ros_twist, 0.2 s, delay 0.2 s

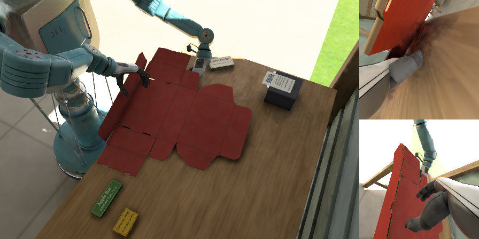R 399 -11 896, 28 -7 -96, 48 87 8, 60, tips 15 9 124, 21 84 125, 5 84 125. L 571 208 750, 26 -21 -94, -6 97 -23, 44, tips 64 -89 69, 27 -144 97, 4 -153 103. Base. Camera 857 -576 1689, -26 52 -81, 90 43 0

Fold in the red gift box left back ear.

right_twist: {linear: {x: 0.019, y: 0.056, z: -0.037}, angular: {x: -0.12, y: -0.23, z: 0.66}}
right_gripper: {position: 0.061}
right_thumb: {thumb_x: 0.000, thumb_y: 0.000, thumb_z: 0.000}
right_index: {index_x: 0.000, index_y: 0.000, index_z: 0.000}
right_middle: {middle_x: 0.000, middle_y: 0.000, middle_z: 0.000}
left_twist: {linear: {x: 0.000, y: 0.000, z: 0.000}, angular: {x: 0.00, y: 0.00, z: 0.00}}
left_gripper: {position: 0.044}
left_thumb: {thumb_x: 0.000, thumb_y: 0.000, thumb_z: 0.000}
left_index: {index_x: 0.000, index_y: 0.000, index_z: 0.000}
left_middle: {middle_x: 0.000, middle_y: 0.000, middle_z: 0.000}
cmd_vel: {linear: {x: 0.000, y: 0.000}, angular: {z: 0.00}}
